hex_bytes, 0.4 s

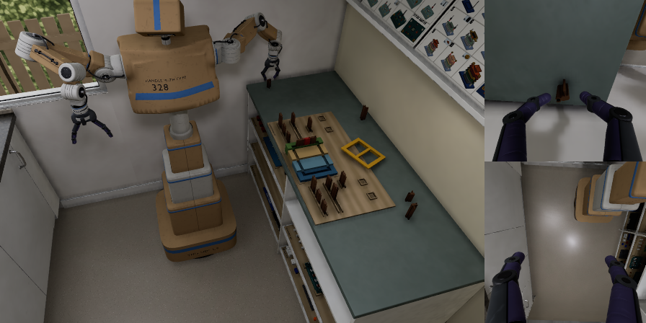R -638 1050 1141, 0 100 0, 96 0 26, 126, tips 0 -74 146, 0 74 147. L 166 1302 1961, -5 99 11, -93 -1 -38, 46, tips 0 31 146, 0 -31 146. Base. Camera 1390, 0 72 69, 100 1 0

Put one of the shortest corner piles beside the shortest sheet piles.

7FB7FE8028008008000008008008008008008007D28148387FF8127D9A28800800800800800800800800800
